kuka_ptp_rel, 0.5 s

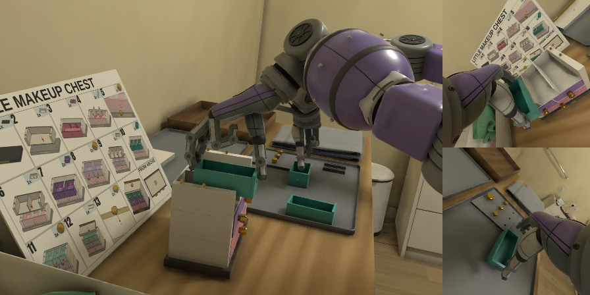R joints 129 30 -110 77 79 -106 129, 567 -257 66, -18 1 -98, 2 -100 -1, 96, tips 15 -12 123, 24 106 124, 6 106 126, -10 41 66. L joints 120 34 -76 87 49 -90 48, 655 178 176, -1 25 -97, -100 -8 -1, 93, tips 15 8 124, 24 -99 126, 6 -100 125, -10 -43 56. Torso joints 331. Base. Camera 499 814 426, 24 -92 -32, -95 -28 9

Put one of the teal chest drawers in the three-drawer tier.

L: PTP_REL {A1 -0.61, A2 0.14, A3 -0.16, A4 0.42, A5 -0.43, A6 0.28, A7 0.46}
L: GRIP(78.1)
L: SET_thumb({thumb_x -1.0, thumb_y 1.1, thumb_z 0.0})
